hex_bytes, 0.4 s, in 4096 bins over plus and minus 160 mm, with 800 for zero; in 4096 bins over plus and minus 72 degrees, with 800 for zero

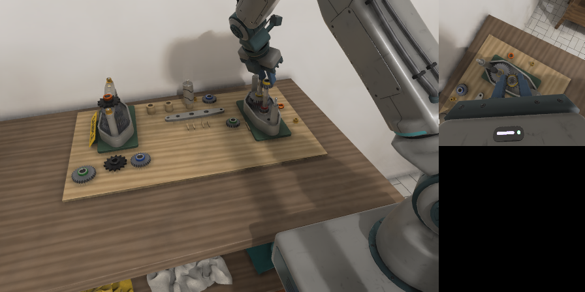R 139 450 847, 33 87 37, 75 0 -66, 25. Base. Camera 613, 0 64 77, 100 1 0

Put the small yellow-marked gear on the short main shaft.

7977FC89B800800800FFF800800800
